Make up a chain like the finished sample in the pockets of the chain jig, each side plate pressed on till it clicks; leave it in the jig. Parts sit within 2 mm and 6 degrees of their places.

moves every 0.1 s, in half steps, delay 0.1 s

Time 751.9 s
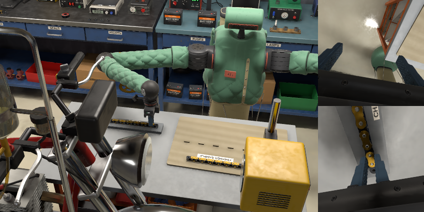C537 R484829642501600500518500598015e417797747 L700770602499600499401499513110e783769679

R500498502500500500514
R500498502500500500505
hold
hold
hold
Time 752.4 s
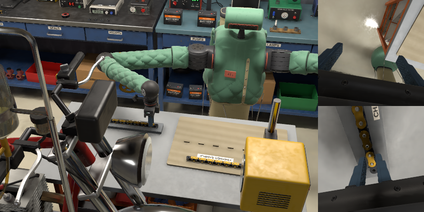C537 R484829642501600500518500598020e417797747 L700770602499600499401499513110e783769679

hold
R500494502
R500492502
R500492502
R502492502
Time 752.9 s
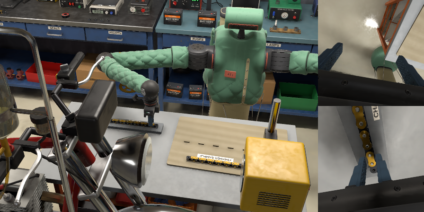C537 R484829642501600500518500598020e417797747 L700770602499600499401499513110e783769679

hold
hold
hold
R500496502500500500489
hold
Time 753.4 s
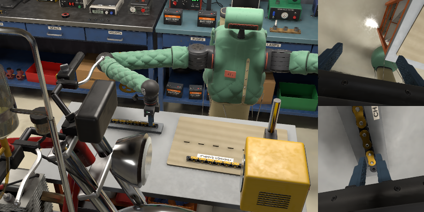C537 R484828642501600500518500598020e417797747 L700770602499600499401499513110e783769679

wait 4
R500498502
hold
R500500502
hold
R500500502
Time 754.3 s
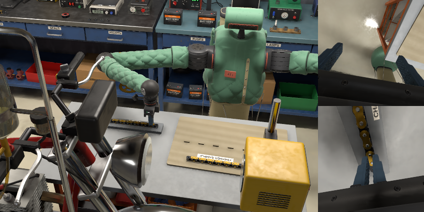C537 R484828642501600500518499598009e417797747 L700770602499600499401499513110e783769679

hold
R500500502
R502500502
hold
R500502502
hold
R500504502
hold
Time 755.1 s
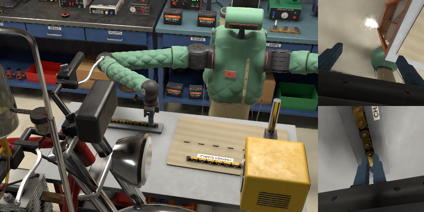C537 R484829642501600500518499598009e417797747 L700771602499600499401499513110e783769679

R500498502
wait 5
R500498502500500500512
hold
hold
hold
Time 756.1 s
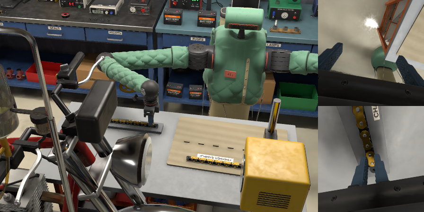C537 R484829642501600501518499598021e417797747 L700770602499600499401499513110e783769679

hold
R503498504
hold
R500500502
hold
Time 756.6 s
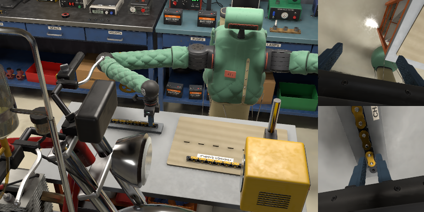C537 R484829642501600500518499598021e417797747 L700770602499600499401499513110e783769679

hold
hold
hold
R502498502500500500479
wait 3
